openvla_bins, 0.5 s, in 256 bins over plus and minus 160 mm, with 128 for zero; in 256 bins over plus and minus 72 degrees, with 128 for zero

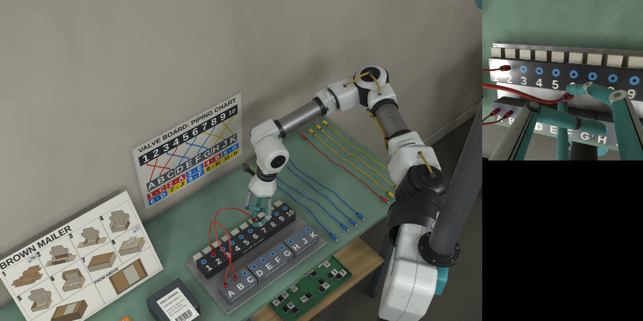R 35 193 1763, -19 73 66, 96 0 27, 38, tips 0 53 155, 10 6 200, -10 6 200. Base. Camera 1565, -2 -67 -74

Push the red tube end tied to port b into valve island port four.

96 146 129 121 93 115 34 128 128 128 128 128 128 128 128 128 128 128 128
